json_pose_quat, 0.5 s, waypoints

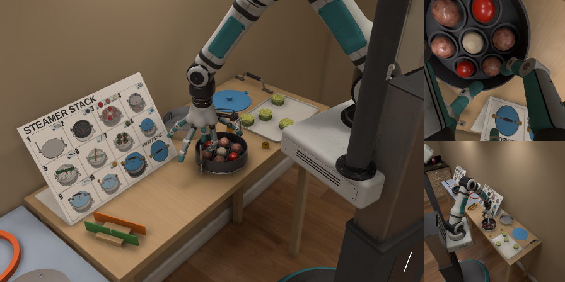R 426 293 957, 0 0 -100, 25 97 0, 158, tips 0 -119 127, 25 -9 147, 69 94 130, -67 93 131, -25 -8 146. Base. Camera -522 874 1763, 68 -44 -58, -55 -83 -2
{"arm": {"position": [0.426, 0.293, 0.957], "rotation": [0.001, -0.126, -0.992, 0.000], "gripper": 0.158, "thumb": [0.000, -0.119, 0.127], "index": [0.025, -0.009, 0.147], "middle": [0.069, 0.094, 0.130], "ring": [-0.067, 0.093, 0.131], "little": [-0.025, -0.008, 0.146]}, "base": [0.000, 0.000, 0.000]}

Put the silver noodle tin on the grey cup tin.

{"arm": {"position": [0.444, 0.289, 0.994], "rotation": [0.001, -0.116, -0.993, 0.001], "thumb": [0.000, -0.104, 0.138], "index": [0.096, -0.031, 0.140], "middle": [0.061, 0.085, 0.138], "ring": [-0.061, 0.085, 0.138], "little": [-0.096, -0.031, 0.140]}}
